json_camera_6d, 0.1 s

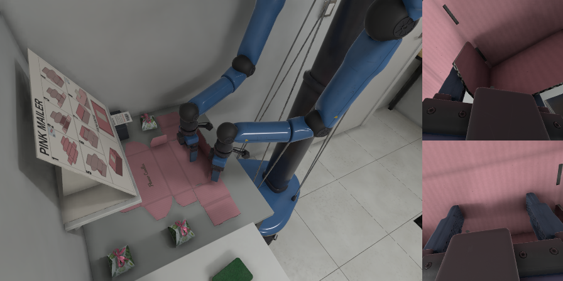R -101 43 1105, -9 66 74, -46 -69 56, 94. L 24 127 1022, -14 68 72, 27 -67 69, 62. Base. Camera 875, 8 -66 -75
{"right": {"position": [-0.101, 0.043, 1.105], "rotation": [-0.884, 0.293, -0.363, -0.459, -0.688, 0.562], "gripper": 0.094}, "left": {"position": [0.024, 0.127, 1.022], "rotation": [-0.951, -0.294, 0.094, 0.275, -0.668, 0.692], "gripper": 0.062}, "base": [0.000, 0.000, 0.000]}

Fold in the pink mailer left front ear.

{"right": {"position": [-0.101, 0.049, 1.113], "rotation": [-0.884, 0.297, -0.360, -0.460, -0.688, 0.561], "gripper": 0.094}, "left": {"position": [0.020, 0.126, 1.024], "rotation": [-0.925, -0.346, 0.159, 0.358, -0.645, 0.675], "gripper": 0.062}, "base": [0.000, 0.000, 0.000]}
